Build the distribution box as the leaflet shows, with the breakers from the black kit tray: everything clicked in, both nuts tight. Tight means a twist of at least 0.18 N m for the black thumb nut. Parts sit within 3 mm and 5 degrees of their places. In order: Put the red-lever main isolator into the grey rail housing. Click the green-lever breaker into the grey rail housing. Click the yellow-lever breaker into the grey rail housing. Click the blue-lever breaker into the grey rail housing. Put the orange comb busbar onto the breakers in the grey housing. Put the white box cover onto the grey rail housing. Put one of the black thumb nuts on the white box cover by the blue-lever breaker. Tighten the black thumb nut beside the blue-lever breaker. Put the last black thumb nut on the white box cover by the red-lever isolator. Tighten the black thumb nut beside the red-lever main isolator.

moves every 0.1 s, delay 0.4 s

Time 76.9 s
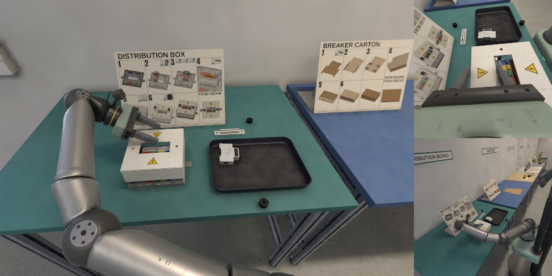C544 R460616372582557506508500400061e446605288

R500503500
hold
hold
hold
R500500500500500501510
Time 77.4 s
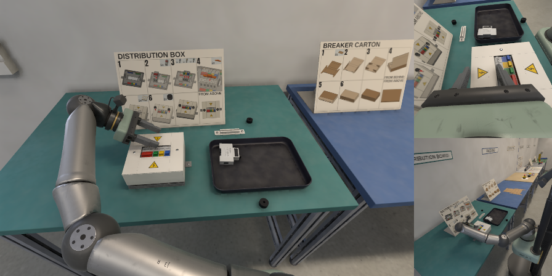C544 R460620372582556507509499400061e445607286

R500500500500500501508
hold
hold
R500499500
R500497500
R500492500
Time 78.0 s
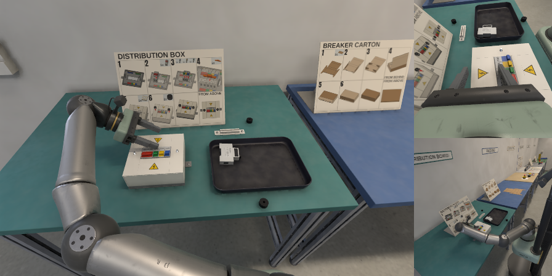C544 R460620372582557507509500400069e445607286

R500484500
R500477500
R500473500
R500478500
R500490500
hold
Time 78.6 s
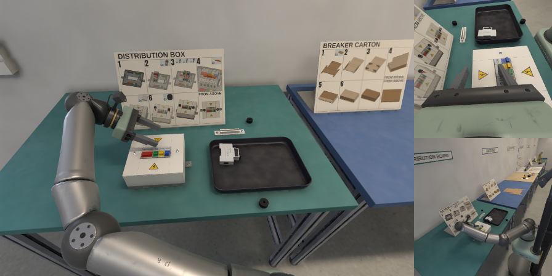C544 R460616372582557507509500400069e446605287

hold
R510502505497498502500
R521505511494496504497
R530507515492494507500
R533509518490492510497e506481504
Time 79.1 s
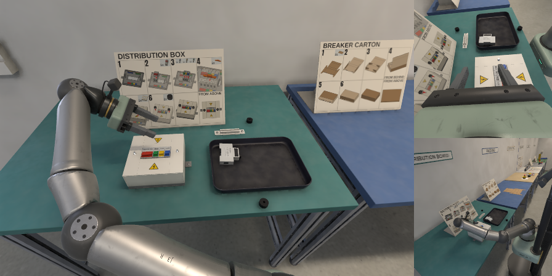C544 R460608372582557507509500400069e447600289

R535508518489491511500e509476506
R536509518489490511500
R535509519490490511500
R535509519491490511495
R535508519491489510500
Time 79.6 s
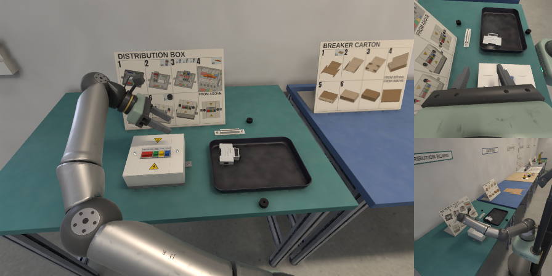C544 R472611378575566506518489402063e449595290

R535507519491488510500
R535508519492488511500
R535508518493488511495
R535508518493488511500
R535508519494487511500
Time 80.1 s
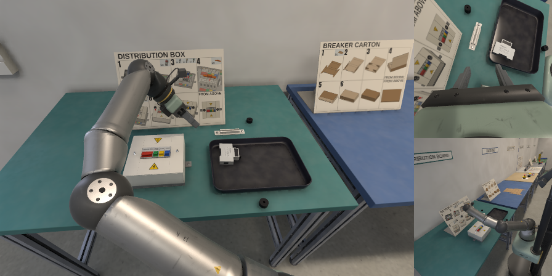C544 R492616389559581504540476412058e456583297

R535507519494487511500
R535507518494487511495
R535508519495487511500
R535507519496487512500
R535507519497487512500
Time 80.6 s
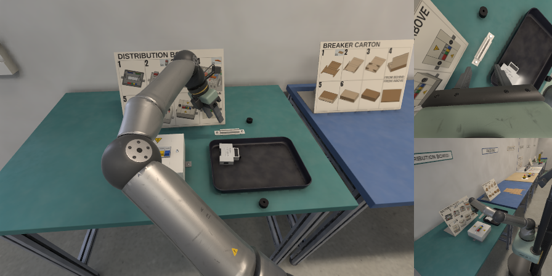C544 R511620399540592503564475428053e470572309

R535507518498486511495
R534507518498486511500
R533506518498487511500
R529505515499490509500
R521504511500494506500
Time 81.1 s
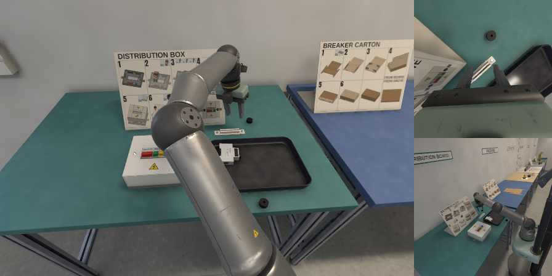C544 R530624410518598501585485449048e489566324

R510503506500497503500
R503501502
hold
hold
R499508500500500499497
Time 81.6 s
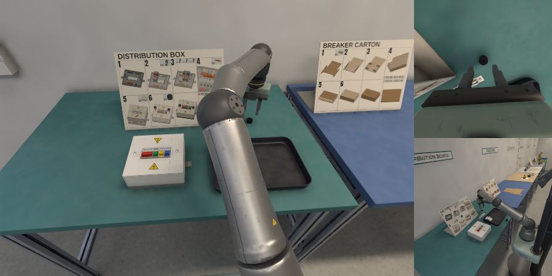C544 R546627418501600500595499468043e509567336

R498516500500500499496
R498518500
R500516500
R500514500
R500512500
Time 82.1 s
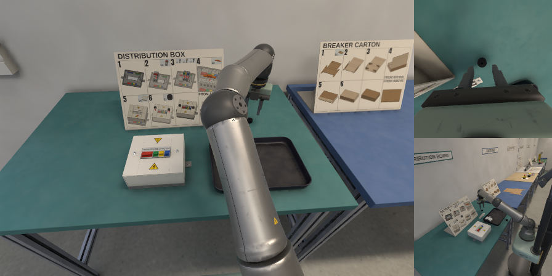C544 R547629419501600500595499469040e509568336

R500507500
hold
R500500500
R500500500500500500475
hold
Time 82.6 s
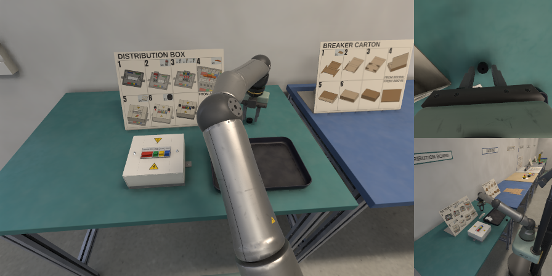C544 R547637419501600500595499469039e508570337

hold
hold
hold
hold
R503492491500499500500
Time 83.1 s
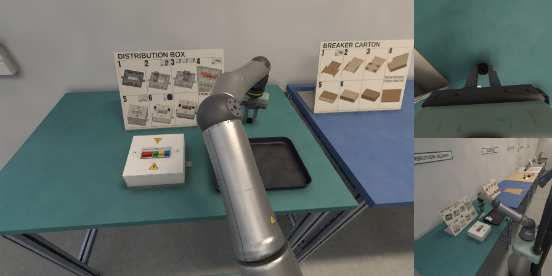C544 R547638419501600500595499469023e508571337

R504483482500497500500
R497479475500491500500
R487480472500485500500
R479481471500482500500
R474484472499481500500
R470487474499481500500
R469488475499482500500
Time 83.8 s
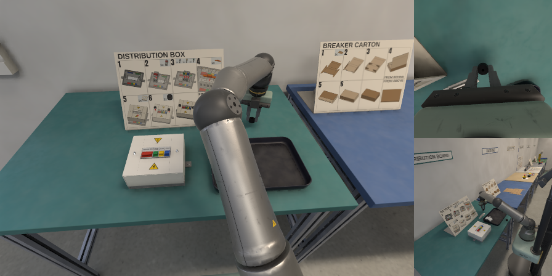C544 R548633414501600500596499473023e506564332

R468489476499482500500
R467490477500481500500
R466491478500481500500
R466491478499482500500
R466492478499482500500e494490473
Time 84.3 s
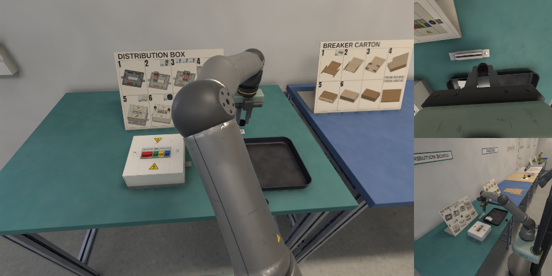C544 R534624398501600500600499507023e499550314

R466492478500481500500e488494473
R465491478500481500500e488495474
R465491477499482500500e488497475
R466492478499482500500e485500476
R466492478499481500500e489499476
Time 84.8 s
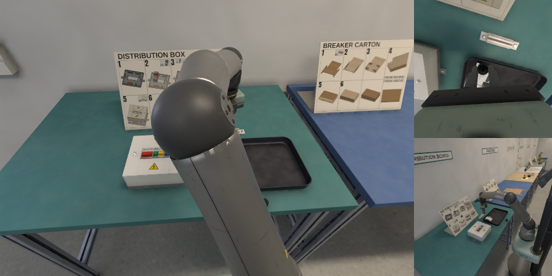C544 R514619384501600500589499545023e496542297

R466491478500481500500e494497476
R466492478500482500500e493499476
R465494478499482500500e495499478
R467498479499482500500e494501481
R477507485500486501500e489505486
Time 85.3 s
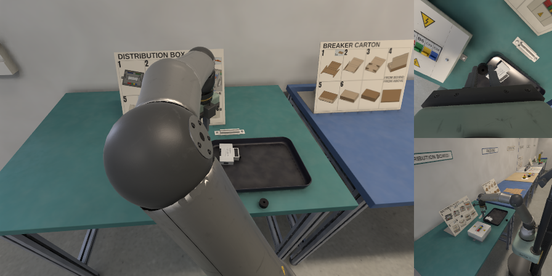C544 R495614372501600500568499574023e490540283

R487515491500491500500e490506493
R495511497500495500500e495503498
Re499500500
hold
R500500500
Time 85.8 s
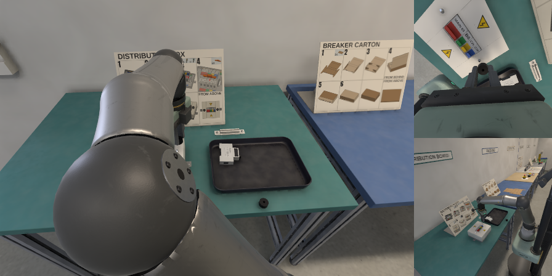C544 R479612361501600500542499591023e486541271

R500501500
R500503499499500500500
R500505499
R500506500
R500506500
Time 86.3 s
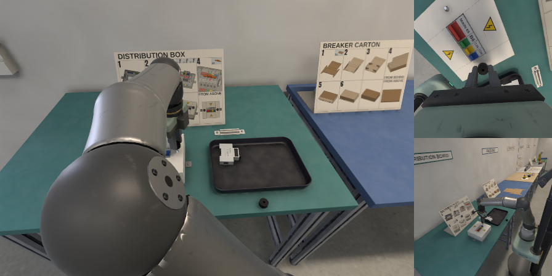C544 R477616360500600500536499593023e484541271

R500506500
R500504500500504500500
R500502500500523500500
R499501500500543500500
R499501500500552500500
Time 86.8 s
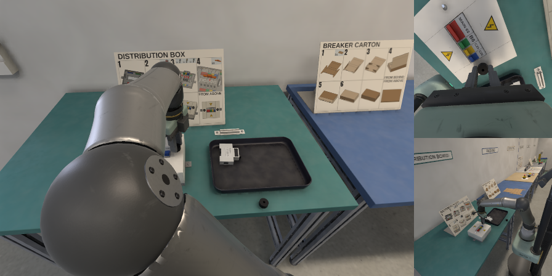C544 R477618360500600499536500593023e484542271

R500501500500554500500e472523497
R500501500500554500500
R500501500500554499500
R500501500500553499500
R500501500500553499500
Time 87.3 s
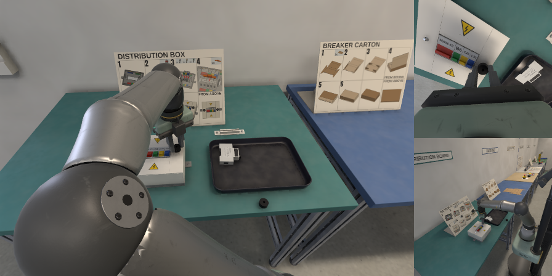C544 R477619360500600499585500553023e477547270

R500501500500554499500e478528504
R500501500500554499500
R500501500500553499500
R500501500500553499500
R500501500500554499500e485526507
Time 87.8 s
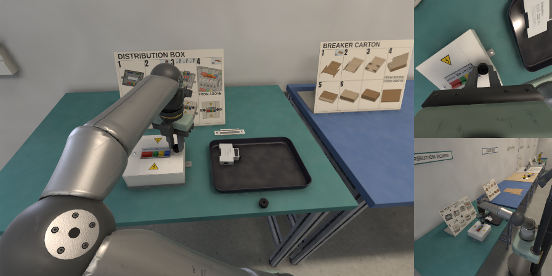C544 R477619360500600500589500455023e464560270

R500501500499554499500
R500501500499553499500e494512504
R500501500500553500500e497506501
R500501499500554500500e499502500
R500501499500554499500e498504501
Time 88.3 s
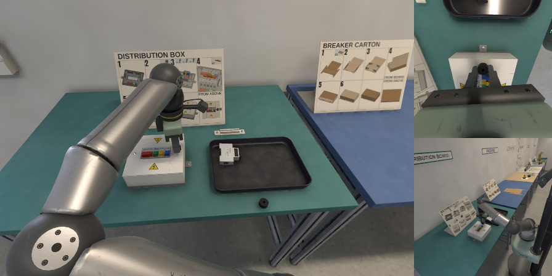C544 R477619360500600500517500402023e454574273

R500501499500553500500e499503501
R500501499500553500500
R500501499499554500500
R500501499499550500500
R500501499500531499500
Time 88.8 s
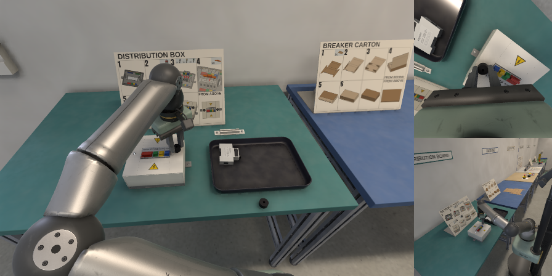C544 R476619360500600500425500434023e452578274

hold
hold
R500501499499500500500
hold
R500501499499499500510
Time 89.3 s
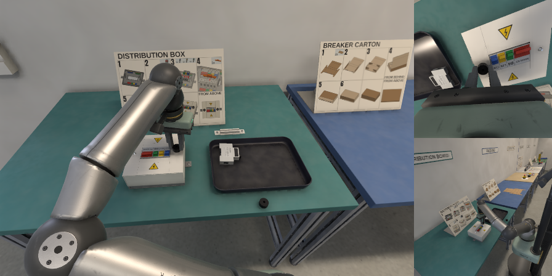C544 R477619360500600500401500516023e450585277

R499500499499499500509
R499500499500494500500
R500499500500475500500
R501499500500456500500
R500499500500448500500
R500500500500446500500
R500500500500446500500
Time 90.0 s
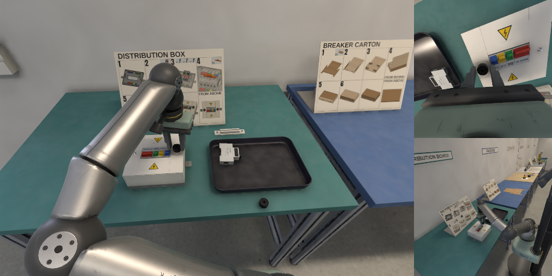C544 R476619360500600499401500515032e450584277

R500500500500446500500e512478495
R500500500500446500500
R500500500500446500500
R500499500500445501500
R500500500500446500500
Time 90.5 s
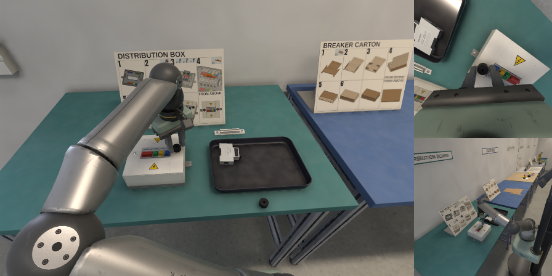C544 R477619360500600499431500427032e455572273

R500500500500446500500
R499500499500446500500
R500499500500446500500
R500500500500446501500
R500500500500446501500e524480502
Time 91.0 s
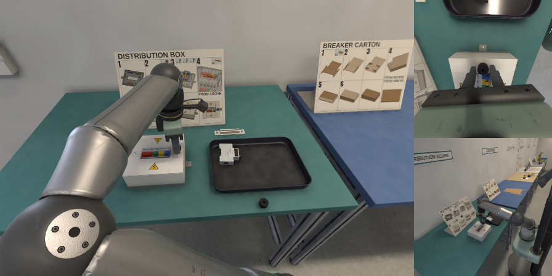C544 R477619360500600499528499404032e464559270

R500500500500446500500
R500500500500446500500
R501499500500446501500
R500499500500446501500e519489504
R500500500500447500500e509495502
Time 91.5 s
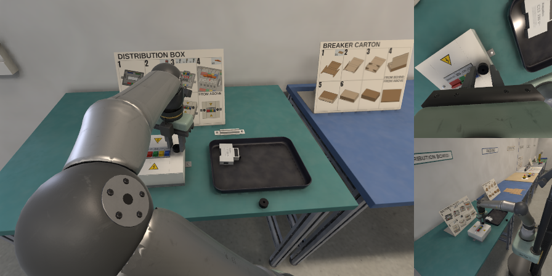C544 R476619360500600499597500475032e478546271

R499501500500446500500e502499500
R500500500500446501500e500499500
R500500500500446501500e500500500
R501500500500446500500e499501500
R500500500500446500500e500500500
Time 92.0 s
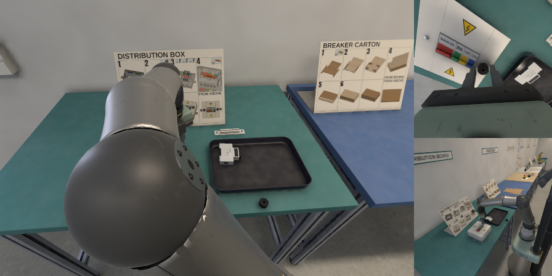C544 R476619360500600499577500563032e489539273

R500500500500446500500e503498501
R500500500500446500500e501499501
R500500500499446500500e501500501
R500500500499445500500e509496504
R500500500500449501500
